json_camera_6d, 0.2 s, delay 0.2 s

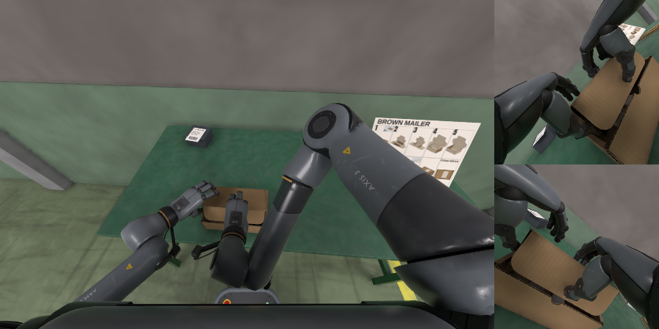R -39 159 577, 5 21 98, 9 -97 21, 55, tips 17 11 124, 27 82 125, 6 83 125, -13 40 66. L -140 132 596, 31 15 94, -57 82 6, 64, tips 17 -7 123, 27 -87 125, 6 -87 124, -16 -87 121. Base. Head 0 49. Camera 668, 0 -66 -75
{"right": {"position": [-0.039, 0.159, 0.577], "rotation": [-0.995, -0.078, 0.066, 0.090, -0.974, 0.209], "gripper": 0.055, "thumb": [0.017, 0.011, 0.124], "index": [0.027, 0.082, 0.125], "middle": [0.006, 0.083, 0.125], "ring": [-0.013, 0.040, 0.066]}, "left": {"position": [-0.140, 0.132, 0.596], "rotation": [0.760, 0.556, -0.337, -0.571, 0.818, 0.062], "gripper": 0.064, "thumb": [0.017, -0.007, 0.123], "index": [0.027, -0.087, 0.125], "middle": [0.006, -0.087, 0.124], "ring": [-0.016, -0.087, 0.121]}, "base": [0.000, 0.000, 0.000], "head": [-0.002, 0.852]}

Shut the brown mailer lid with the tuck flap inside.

{"right": {"position": [-0.039, 0.161, 0.584], "rotation": [-0.996, -0.068, 0.057, 0.079, -0.975, 0.209], "gripper": 0.053, "thumb": [0.018, 0.013, 0.124], "index": [0.026, 0.082, 0.125], "middle": [0.006, 0.082, 0.125], "ring": [-0.013, 0.041, 0.066]}, "left": {"position": [-0.140, 0.131, 0.596], "rotation": [0.760, 0.555, -0.338, -0.571, 0.819, 0.061], "gripper": 0.063, "thumb": [0.017, -0.008, 0.123], "index": [0.027, -0.087, 0.125], "middle": [0.006, -0.087, 0.124], "ring": [-0.016, -0.087, 0.121]}, "base": [0.000, 0.000, 0.000], "head": [-0.005, 0.854]}
